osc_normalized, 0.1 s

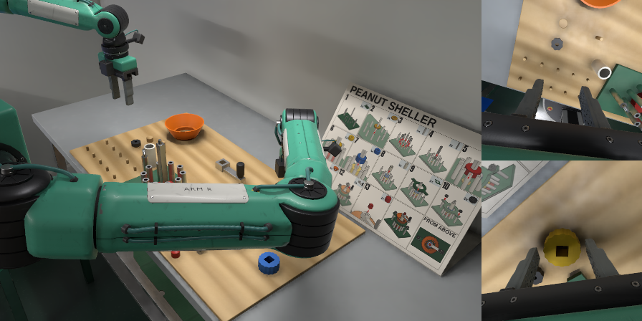R 683 -288 38, 0 0 -100, -59 -81 0, 65. L 569 222 190, 0 -1 -100, 1 -100 1, 51. Camera -71 -777 723, 63 55 -54, 66 -75 1

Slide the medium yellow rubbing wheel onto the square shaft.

[0.001, -0.001, -0.009, 0.002, 0.003, 0.000, -0.09, 0.000, 0.000, 0.000, 0.000, 0.000, 0.000, 0.08]
